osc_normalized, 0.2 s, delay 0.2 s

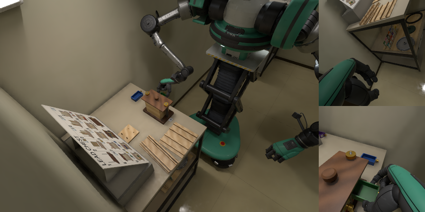R 360 -235 873, 48 2 -88, 5 -100 0, 24, tips 15 20 124, 15 73 125, 6 45 63, -10 43 56, -22 42 51. L 306 409 845, 0 0 -100, -80 60 0, 13, tips 15 -33 124, 24 -61 125, 7 -61 125, -10 -40 66, -21 -39 60. Base. Camera 862 297 1672, -41 -48 -78, -67 74 -9

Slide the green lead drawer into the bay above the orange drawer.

[0.032, 0.002, -0.002, 0.000, 0.000, -0.016, 0.82, 0.000, 0.000, 0.000, 0.000, 0.000, 0.000, 0.000, 0.000, 0.000, 0.000, 0.000, 0.000, 0.000, 0.000, 0.000, 0.000, 0.000, 0.000, 0.000, 0.000, 0.000, 0.73, 0.000, 0.000, 0.000, 0.000, 0.000, 0.000, 0.000, 0.000, 0.000, 0.000, 0.000, 0.000, 0.000, 0.000, 0.000, 0.000, 0.000, 0.000]
